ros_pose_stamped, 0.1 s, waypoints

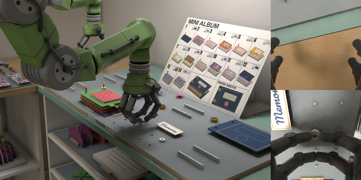R 384 -113 835, 0 0 -100, -100 1 0, 10, tips 18 -14 131, 18 12 130, -18 6 130, -18 -6 130. L 576 477 887, 0 0 -100, -96 28 0, 122, tips 18 69 147, 18 -69 146, -18 -69 147, -18 69 147. Base. Camera -225 -936 1277, 55 77 -32, 81 -58 1
right_pose: {position: {x: 0.3844, y: -0.1125, z: 0.8348}, orientation: {x: -0.702, y: 0.712, z: -0.001, w: 0.001}}
right_gripper: {position: 0.0099}
right_thumb: {thumb_x: 0.0185, thumb_y: -0.0136, thumb_z: 0.1313}
right_index: {index_x: 0.0184, index_y: 0.0123, index_z: 0.1304}
right_middle: {middle_x: -0.0184, middle_y: 0.0059, middle_z: 0.1298}
right_ring: {ring_x: -0.0184, ring_y: -0.0059, ring_z: 0.1299}
left_pose: {position: {x: 0.5759, y: 0.4771, z: 0.8872}, orientation: {x: 0.599, y: -0.801, z: 0.000, w: 0.002}}
left_gripper: {position: 0.1218}
left_thumb: {thumb_x: 0.0184, thumb_y: 0.0692, thumb_z: 0.1469}
left_index: {index_x: 0.0184, index_y: -0.0686, index_z: 0.1465}
left_middle: {middle_x: -0.0184, middle_y: -0.0690, middle_z: 0.1467}
left_ring: {ring_x: -0.0184, ring_y: 0.0689, ring_z: 0.1465}
base: {forward: 0.0000, left: 0.0000, turn_left: 0.000}

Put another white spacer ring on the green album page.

right_pose: {position: {x: 0.3842, y: -0.1104, z: 0.8696}, orientation: {x: -0.703, y: 0.712, z: -0.001, w: 0.001}}
right_gripper: {position: 0.0000}
right_thumb: {thumb_x: 0.0184, thumb_y: -0.0086, thumb_z: 0.1286}
right_index: {index_x: 0.0184, index_y: 0.0055, index_z: 0.1265}
right_middle: {middle_x: -0.0184, middle_y: 0.0017, middle_z: 0.1274}
right_ring: {ring_x: -0.0184, ring_y: -0.0016, ring_z: 0.1275}
left_pose: {position: {x: 0.5757, y: 0.4767, z: 0.8868}, orientation: {x: 0.599, y: -0.801, z: 0.000, w: 0.002}}
left_gripper: {position: 0.1208}
left_thumb: {thumb_x: 0.0184, thumb_y: 0.0688, thumb_z: 0.1469}
left_index: {index_x: 0.0184, index_y: -0.0687, index_z: 0.1464}
left_middle: {middle_x: -0.0184, middle_y: -0.0684, middle_z: 0.1463}
left_ring: {ring_x: -0.0184, ring_y: 0.0690, ring_z: 0.1465}
base: {forward: 0.0000, left: 0.0001, turn_left: 0.000}
